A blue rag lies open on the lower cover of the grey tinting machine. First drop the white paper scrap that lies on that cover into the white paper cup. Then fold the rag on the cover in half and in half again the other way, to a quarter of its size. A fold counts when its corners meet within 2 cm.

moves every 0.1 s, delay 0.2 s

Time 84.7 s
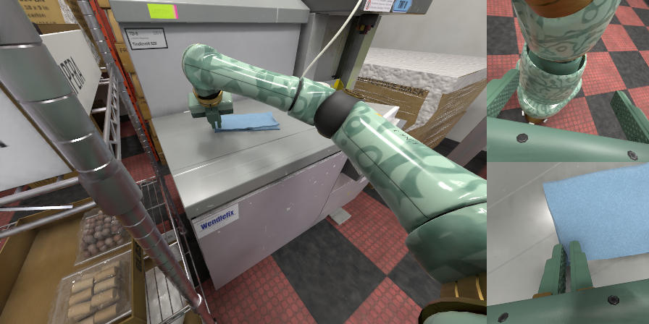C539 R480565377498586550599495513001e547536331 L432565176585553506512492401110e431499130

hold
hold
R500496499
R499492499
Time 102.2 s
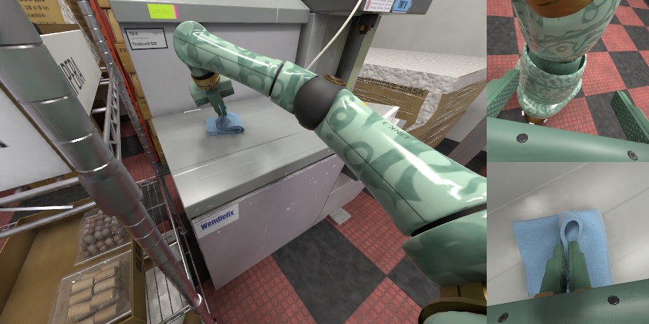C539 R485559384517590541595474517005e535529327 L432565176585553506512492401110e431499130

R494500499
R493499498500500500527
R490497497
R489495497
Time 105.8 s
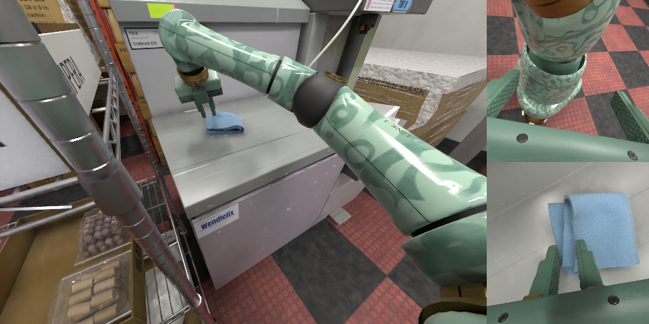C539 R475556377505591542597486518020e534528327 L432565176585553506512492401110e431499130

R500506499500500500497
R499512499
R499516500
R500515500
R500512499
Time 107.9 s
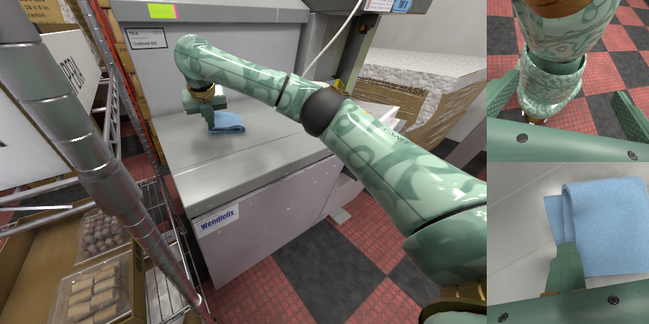C539 R476565378499591541598493518000e540534329 L432565176585553506512492401110e431499130

R500495500
R499492499501500499500
R499490498501500498500
R499491498501500497500
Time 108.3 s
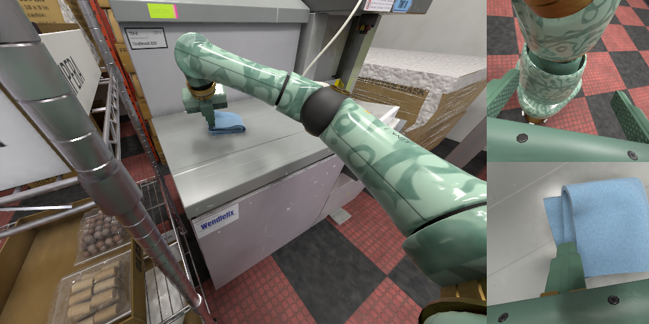C539 R476564378499591541598493518000e540534329 L432565176585553506512492401110e431499130

R500494500
R500497500
hold
hold
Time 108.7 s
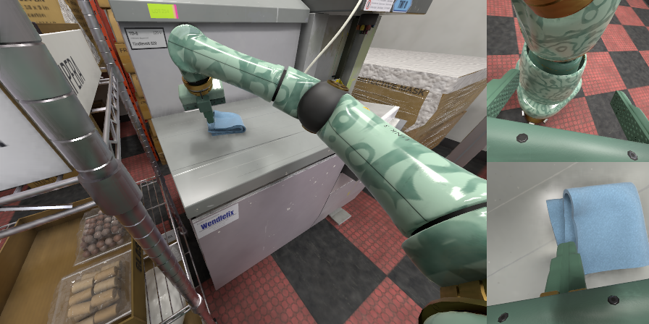C539 R475561377502591542598489518000e538532328 L432565176585553506512492401110e431499130

R502498501500500501509
R505496503499499501522
R507495504499498502500
R508494505500498502530
R507495504500498502500
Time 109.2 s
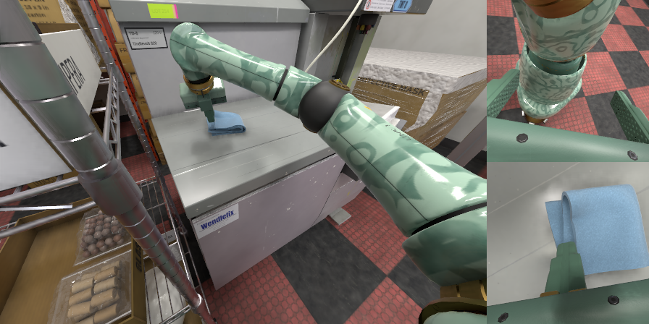C539 R476560378501591542598490518000e538531329 L432565176585553506512492401110e431499130

R505495503
R503497502
hold
hold
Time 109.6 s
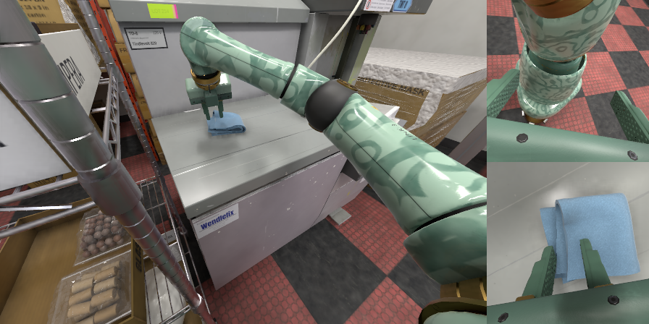C539 R479558380498591541597493521030e542531329 L432565176585553506512492401110e431499130

hold
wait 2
R501505500
R502510500
R502512500
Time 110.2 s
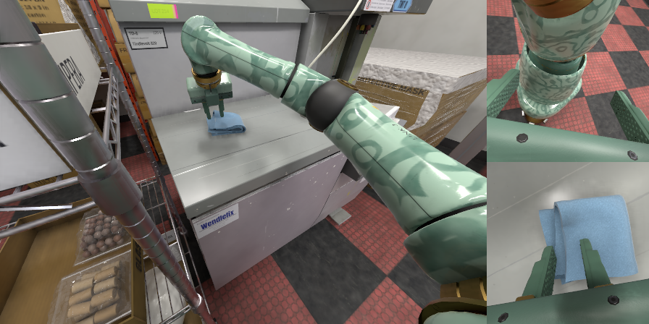C539 R479558380498591541598493521030e542531329 L432565176585553506512492401110e431499130

R501512499
R500510499
R500507499500500500493
R501504500
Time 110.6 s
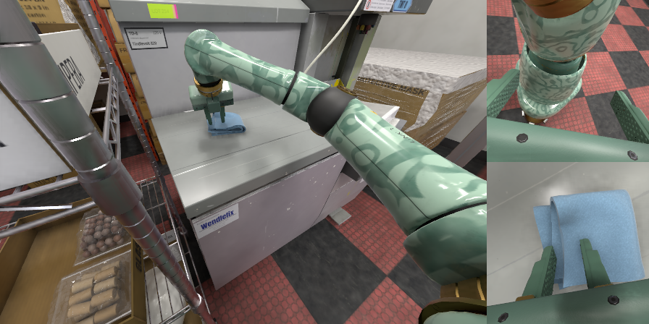C539 R480564380498591541598493521030e543534330 L432565176585553506512492401110e431499130

R503502500500500500495
hold
R503500500500500500494
R503500501
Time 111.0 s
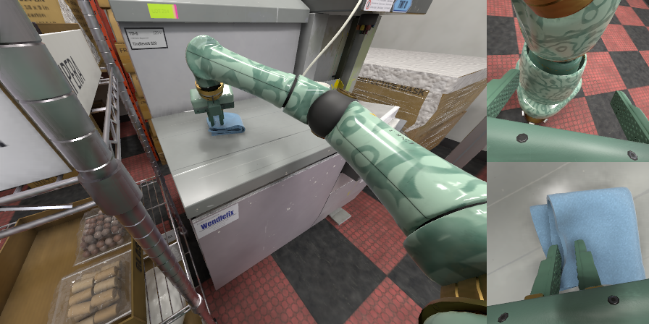C539 R480565380498591541597493521018e544535330 L432565176585553506512492401110e431499130

R504500501499500500496
R504500500
R503500500500500500495
R503500500
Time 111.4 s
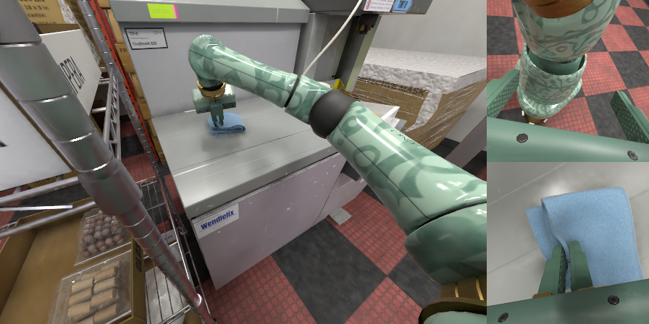C539 R481565381498591541598493521007e545536330 L432565176585553506512492401110e431499130

R503501501
hold
R502500500
R501497499
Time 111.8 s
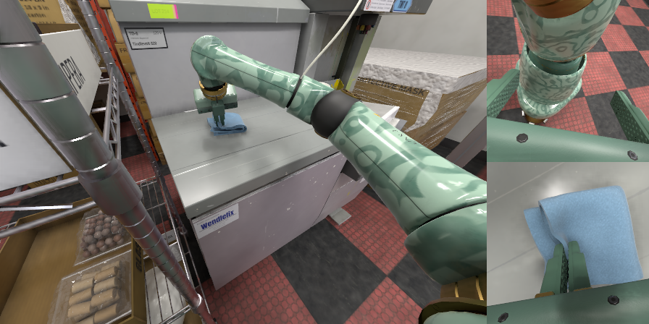C539 R482565381498591541598493521004e546536330 L432565176585553506512492401110e431499130

R500493499500500499500
R499490499501500498500
R499488499501500498500
R499488498
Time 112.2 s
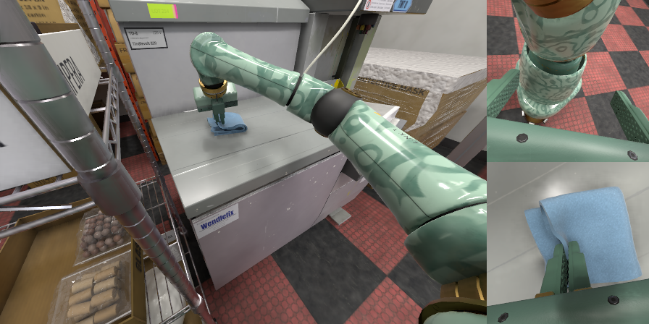C539 R482564381499591541597492521004e546535330 L432565176585553506512492401110e431499130

R499490498500500499500
R500494499
hold
hold
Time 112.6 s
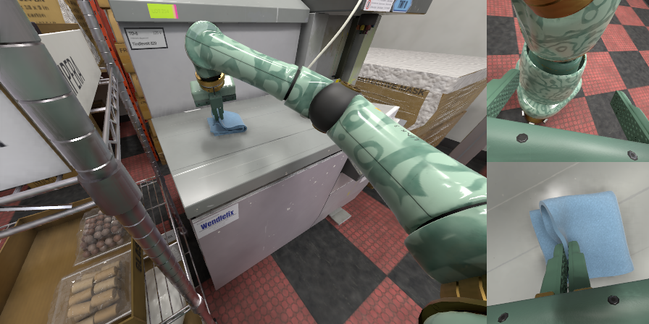C539 R482560380500591541597490521004e544532330 L432565176585553506512492401110e431499130

hold
R500498498501497499500
R500497497501494498500
R501498496500491498500
R502500496500490498500
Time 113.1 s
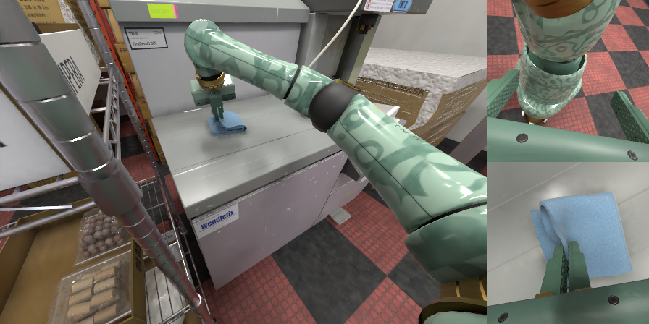C539 R482559380500591541597490521004e544532330 L432565176585553506512492401110e431499130

R501502496500491498500
R501502497500494498500
R500501498500497499500
hold
